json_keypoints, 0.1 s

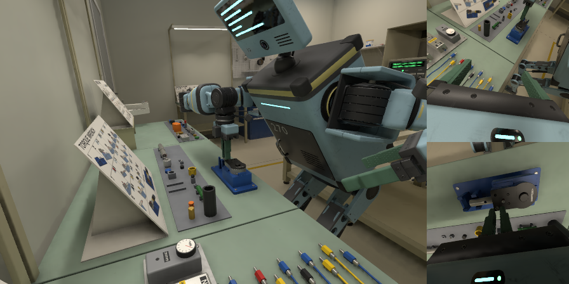R 348 -44 93, 0 -1 -100, -5 100 -1, 10. L 274 405 195, 34 -75 -58, -91 -41 0, 110. Base. Camera 631 651 368, -31 -91 -28, -94 34 -6
{"right": {"points": [348.0, -42.8, 212.9, 349.2, -59.0, 93.1, 347.6, -28.7, 92.8]}, "left": {"points": [233.9, 494.9, 263.9, 214.9, 378.9, 194.6, 333.6, 432.0, 195.2]}, "base": [0.0, 0.0, 0.000]}

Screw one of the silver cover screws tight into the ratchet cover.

{"right": {"points": [348.0, -40.0, 212.6, 354.6, -55.2, 92.7, 341.5, -27.8, 92.4]}, "left": {"points": [233.7, 495.2, 264.0, 214.8, 379.1, 194.7, 333.4, 432.2, 195.3]}}
